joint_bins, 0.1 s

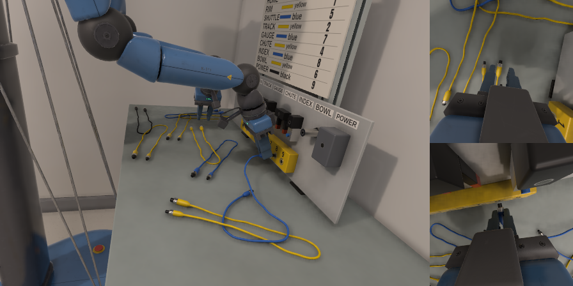R joints -7 11 74 -3 -58 8, 591 -168 71, 44 0 -90, -1 -100 0, 13. L joints -16 12 70 -24 -88 104, 492 190 62, 3 42 -91, 100 -8 0, 28. Torso joints 826. Base. Camera 241 -778 362, 28 88 -38, 96 -26 12

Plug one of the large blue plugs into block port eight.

128 130 125 128 129 128 0 128 128 128 128 128 128 76 128 128 128 128
